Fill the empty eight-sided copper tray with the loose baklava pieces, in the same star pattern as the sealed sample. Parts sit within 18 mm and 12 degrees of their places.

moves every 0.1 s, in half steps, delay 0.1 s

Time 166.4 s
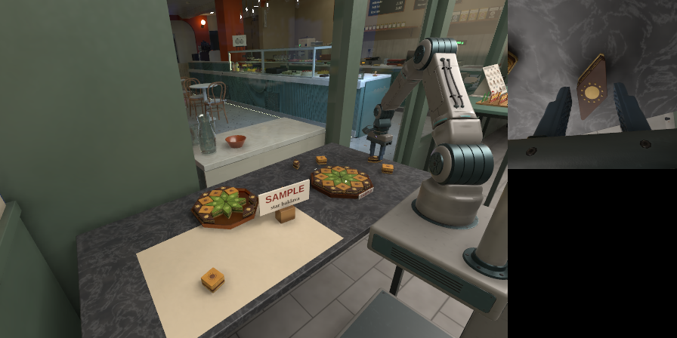C526 R646635535500600500462500592044e646515473

R500500500502500501483
hold
hold
hold
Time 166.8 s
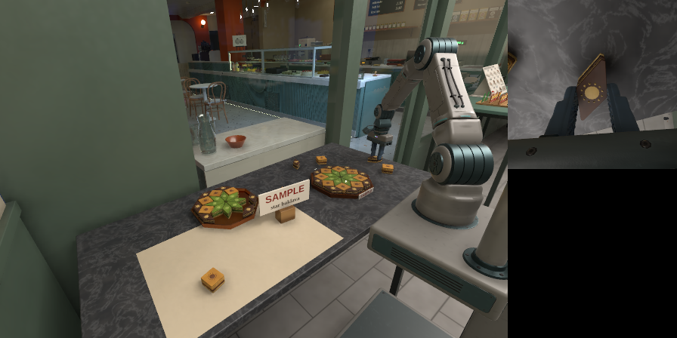C526 R646635535500600501462499592030e646515472

R500494500
R500468500500500500496
R495442497
R464442483500504500500
R428462469497508501500
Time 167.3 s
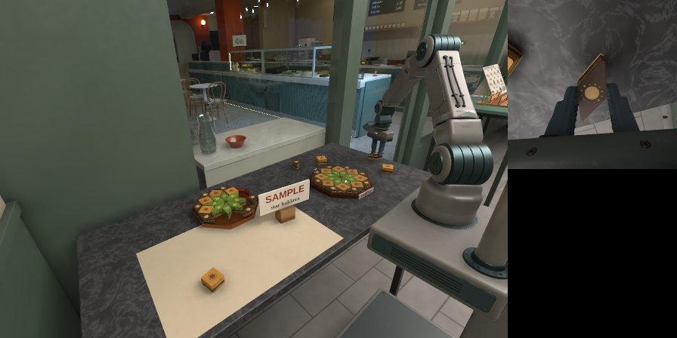C526 R645629535500600501462499592030e646512469

R405476461498510499500e445472471
R402482459500510500500e443476470
R400484459500510500500
R400488459499510502500
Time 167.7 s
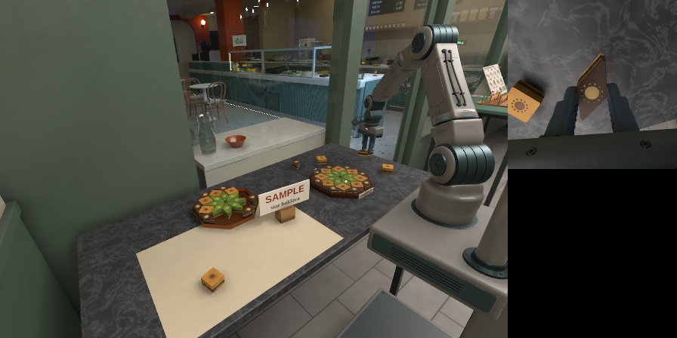C526 R627623528500600501468499595030e636506462

R398490458499510502500
R398490458500510500500
R398490458500510500500
R400492459500510500500
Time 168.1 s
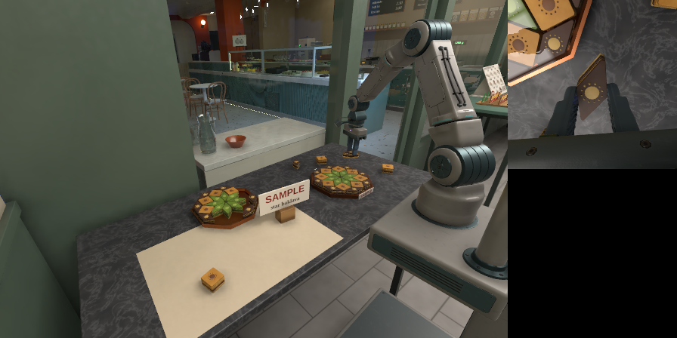C526 R606620519500600501475499597030e626502457

R400494459497510501500
R400496459497510501500
R398496458500510500500
R398496458500510500500
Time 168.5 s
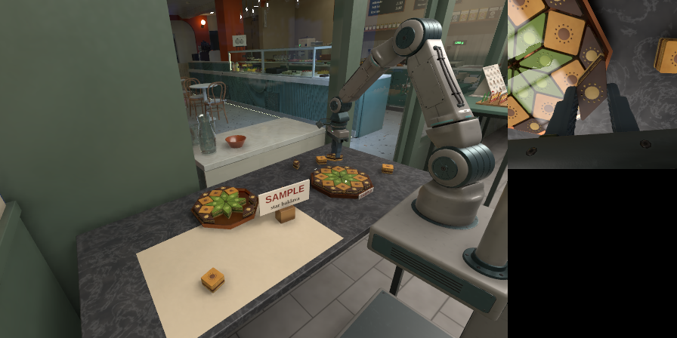C526 R584619510500600500483500598030e616502453

R398496458500510500500
R400498459499510502500
R400498459501510503500
R400500459500510500500
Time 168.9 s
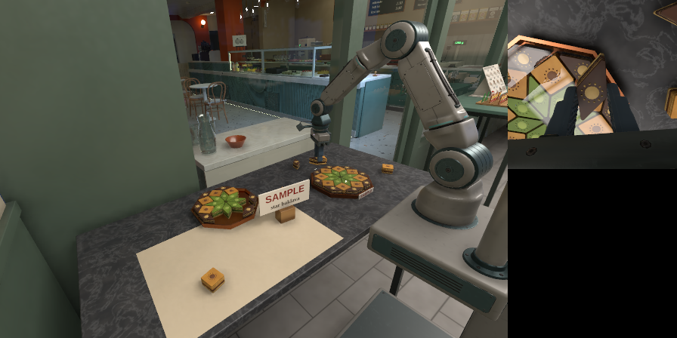C526 R562618501500600500490500600030e606503450

R398500458500510500500
R397500459500510500500
R400500459499510502500
R400502459499510502500
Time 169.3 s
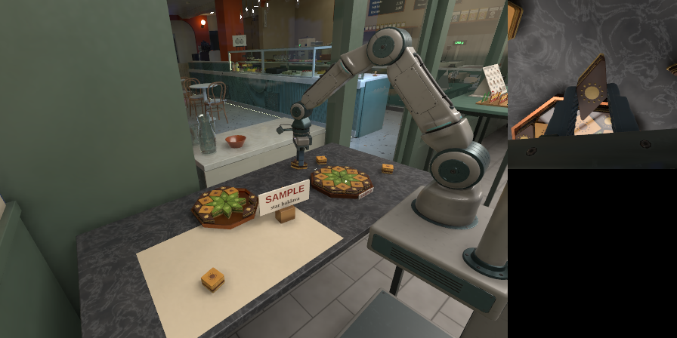C526 R541618493500600500498500600030e595507447

R400504459500510500500
R398506458502510501500
R400506459502510501500
R400506459499510502500
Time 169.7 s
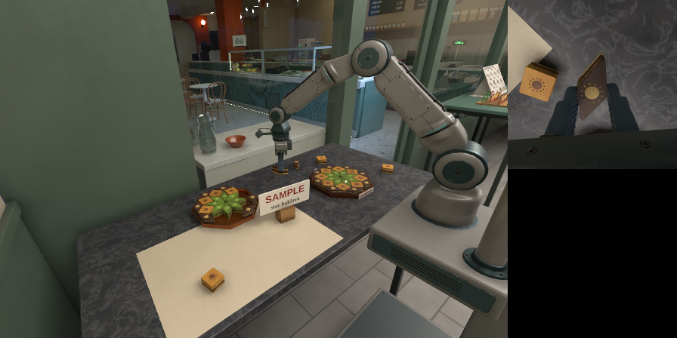C526 R519619484500600500506500600030e583514444

R400508459499512502500
R400512459500512500500
R406514460500510500500
R413516463499508502500
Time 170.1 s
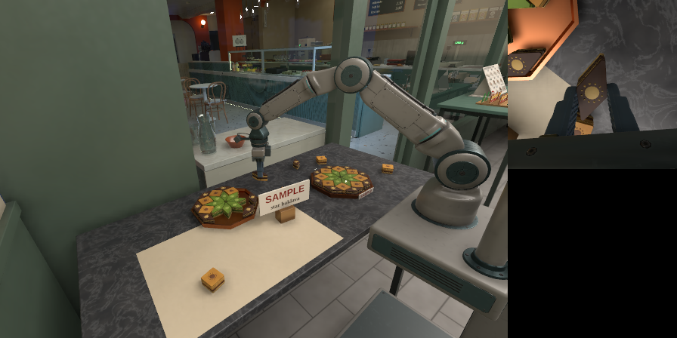C526 R497621475500600500514500599030e569525441

R431516473501506503500
R449514480502506501500
R474508489
hold
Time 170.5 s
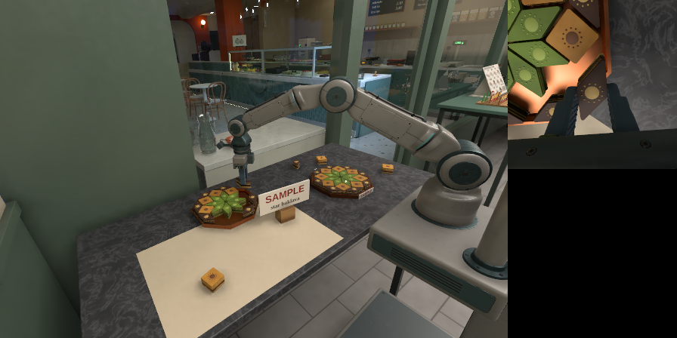C526 R483624469500600500518500598030e560537438

R502500501499500502500
hold
hold
R499504502500498500500
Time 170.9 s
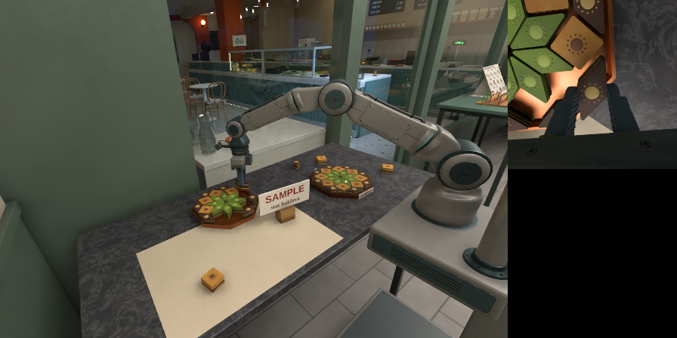C526 R481625468499600500520500598030e559538438

R500508504500496500500
R500514504500496500500
R499518502
R500528500
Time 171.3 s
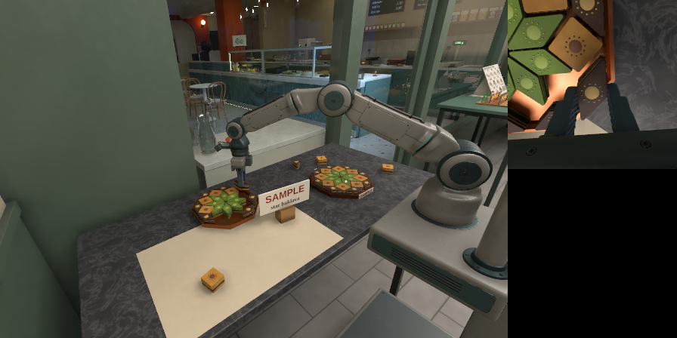C526 R481626469500600500518500598030e559539439

R500536500
R500532504
R499520506
R499508506
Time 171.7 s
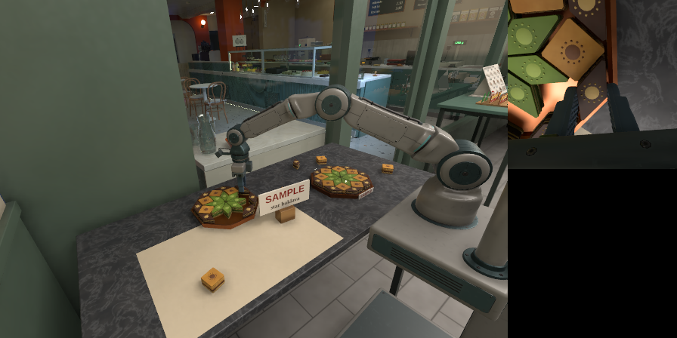C526 R481633469500600500517500598030e557542439

R499502502
hold
hold
R500500500500500500515
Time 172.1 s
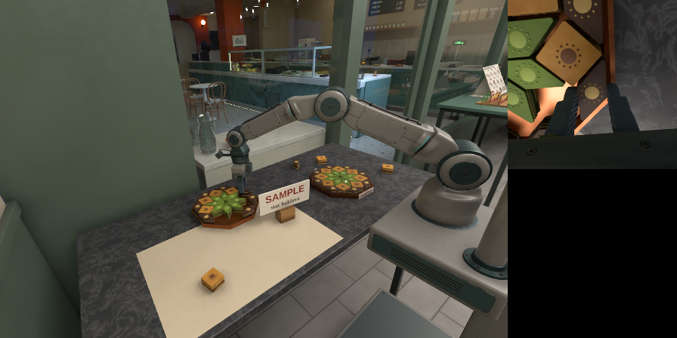C526 R480634470499600500517500598030e557543440

R500500500500500500505
hold
hold
R500488500
